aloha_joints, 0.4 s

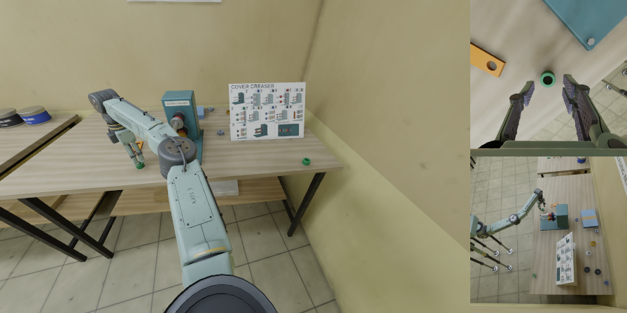R joints -5 96 -78 42 86 -103 -79, 840 305 62, -1 0 -100, -80 -59 0, 52. Torso joints 616. Base. Head -12 40. Camera 239 -17 505, 75 -15 -64, -20 -98 0
[-0.095, 1.680, -1.360, 0.734, 1.493, -1.796, -1.373, 0.43, 0.616, 0.000, 0.000, 0.000, -0.202, 0.700]

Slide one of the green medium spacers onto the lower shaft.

[-0.091, 1.672, -1.361, 0.742, 1.488, -1.789, -1.372, 0.43, 0.616, 0.000, 0.000, 0.000, -0.201, 0.700]
